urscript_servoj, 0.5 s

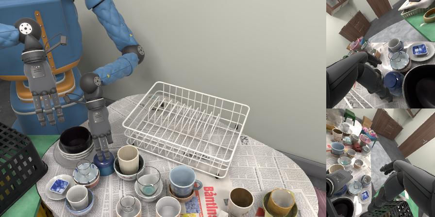R joints 107 8 -89 98 -128 91 -91, 594 50 331, 0 0 -100, 100 0 0, 96, tips 17 -13 122, 29 106 124, 6 107 125, -18 107 121. L joints 42 27 -44 107 9 -79 44, 593 161 119, 0 5 -100, -100 4 0, 94, tips 17 9 123, 29 -101 125, 6 -103 125, -13 -40 67. Torso joints 137. Camera 1327 109 900, -71 27 -65, 36 93 0
servoj([1.8651, 0.1344, -1.5512, 1.7075, -2.2293, 1.5887, -1.5811]) # right
rq_move(0) # right
set_thumb([0.017, -0.013, 0.122]) # right
set_index([0.029, 0.106, 0.124]) # right
set_middle([0.006, 0.107, 0.125]) # right
set_ring([-0.018, 0.107, 0.121]) # right
servoj([0.7399, 0.4768, -0.7705, 1.8666, 0.1624, -1.3858, 0.7745]) # left
rq_move(5) # left
set_thumb([0.017, 0.009, 0.123]) # left
set_index([0.029, -0.101, 0.125]) # left
set_middle([0.006, -0.103, 0.125]) # left
set_ring([-0.013, -0.040, 0.067]) # left
set_torso([0.137])

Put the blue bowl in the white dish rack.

servoj([0.7033, 0.4576, -0.7802, 1.7781, 0.1231, -1.2870, 0.7885]) # left
rq_move(4) # left
set_index([0.029, -0.102, 0.125]) # left
set_ring([-0.013, -0.040, 0.066]) # left
